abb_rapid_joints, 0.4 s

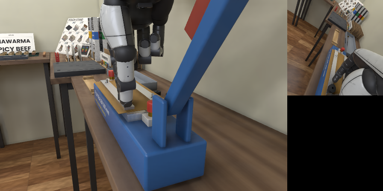R joints 34 14 79 -9 124 -153, 518 -165 101, 1 -1 -100, 20 98 0, 17, tips 21 39 177, 22 94 178, 9 61 105, -14 57 94, -30 56 85. Torso joints 204. Base. Camera 411 -507 205, 37 88 -31, 92 -39 0
MoveAbsJ [33.6,14.4,78.8,-8.7,124.0,-153.5], vmax, fine, tool0;
g_MoveTo 17.2;
Set_thumb [21.3,39.2,177.0];
Set_index [21.7,94.2,178.1];
Set_middle [8.5,61.3,105.3];
Set_ring [-14.0,57.1,93.5];
Set_little [-29.9,55.9,84.8];
Set_torso [204.0];
Set_base [0.0,0.0,0.0];

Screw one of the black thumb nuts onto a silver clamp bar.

MoveAbsJ [33.6,15.3,77.8,-9.9,125.8,-154.4], vmax, fine, tool0;
g_MoveTo 12.4;
Set_thumb [21.2,43.9,177.0];
Set_index [21.7,90.7,178.1];
Set_middle [8.3,61.5,105.7];
Set_ring [-14.1,57.1,93.5];
Set_little [-29.7,56.1,84.3];
